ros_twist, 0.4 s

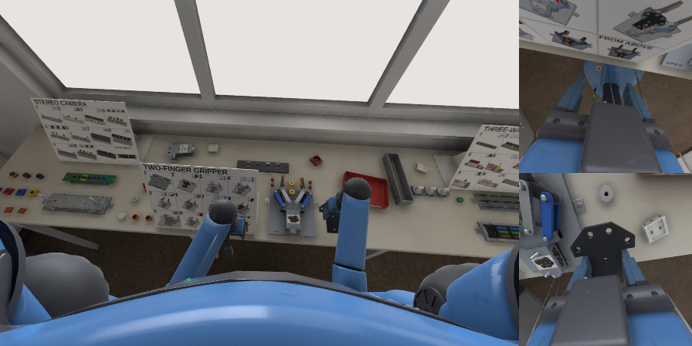R 384 -278 98, 0 1 -100, -5 -100 -1, 56. L 305 107 101, 0 0 -100, -5 -100 0, 72. Base. Camera 98 1 886, 51 1 -86, 2 -100 0

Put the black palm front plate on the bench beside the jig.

right_twist: {linear: {x: -0.013, y: -0.059, z: -0.083}, angular: {x: 0.00, y: 0.00, z: 0.00}}
right_gripper: {position: 0.047}
left_twist: {linear: {x: 0.000, y: 0.000, z: 0.000}, angular: {x: 0.00, y: 0.00, z: 0.00}}
left_gripper: {position: 0.072}
cmd_vel: {linear: {x: 0.000, y: 0.000}, angular: {z: 0.000}}
